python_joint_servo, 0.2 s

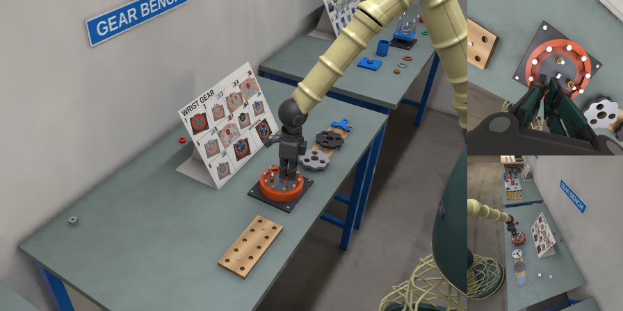R joints 150 5 17 117 -21 -38 35, 643 -110 95, 0 0 -100, -9 -100 0, 7. Torso joints 554. Base. Camera 569 972 1019, 18 -76 -62, -98 -22 -1
arm.servo_j([2.622, 0.091, 0.302, 2.035, -0.373, -0.663, 0.608])
arm.gripper.move(0.007)
torso.move(0.554)
base.move(0.000, 0.000, 0.000)

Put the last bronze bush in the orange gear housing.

arm.servo_j([2.613, 0.088, 0.300, 2.037, -0.374, -0.651, 0.609])
arm.gripper.move(0.006)
